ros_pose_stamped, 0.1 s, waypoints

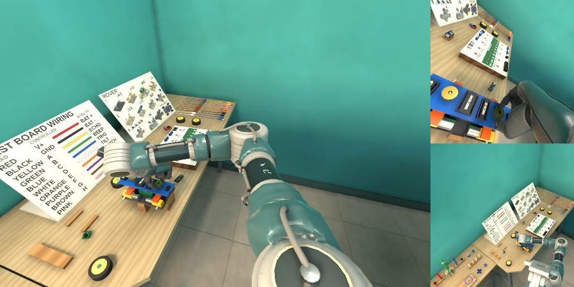R 527 -311 879, -1 0 -100, 16 -99 0, 10, tips 16 30 124, 16 64 125, 7 45 63, -10 43 56, -22 41 51. Base. Head -53 37. Camera 105 -74 1380, 48 -64 -60, -80 -60 0
pose: {position: {x: 0.5266, y: -0.3112, z: 0.8787}, orientation: {x: 0.997, y: 0.080, z: -0.003, w: 0.001}}
gripper: {position: 0.0100}
thumb: {thumb_x: 0.0157, thumb_y: 0.0296, thumb_z: 0.1239}
index: {index_x: 0.0159, index_y: 0.0642, index_z: 0.1251}
middle: {middle_x: 0.0067, middle_y: 0.0450, middle_z: 0.0626}
ring: {ring_x: -0.0105, ring_y: 0.0427, ring_z: 0.0560}
little: {little_x: -0.0219, little_y: 0.0414, little_z: 0.0512}
base: {forward: 0.0000, left: 0.0000, turn_left: 0.000}
head: {pan: -0.931, tilt: 0.638}

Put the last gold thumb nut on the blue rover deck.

pose: {position: {x: 0.5254, y: -0.3096, z: 0.8788}, orientation: {x: 0.995, y: 0.098, z: -0.003, w: 0.000}}
gripper: {position: 0.0000}
thumb: {thumb_x: 0.0157, thumb_y: 0.0336, thumb_z: 0.1229}
index: {index_x: 0.0159, index_y: 0.0602, index_z: 0.1241}
middle: {middle_x: 0.0067, middle_y: 0.0451, middle_z: 0.0627}
ring: {ring_x: -0.0097, ring_y: 0.0422, ring_z: 0.0564}
little: {little_x: -0.0212, little_y: 0.0405, little_z: 0.0519}
base: {forward: 0.0001, left: 0.0004, turn_left: 0.001}
head: {pan: -0.928, tilt: 0.639}
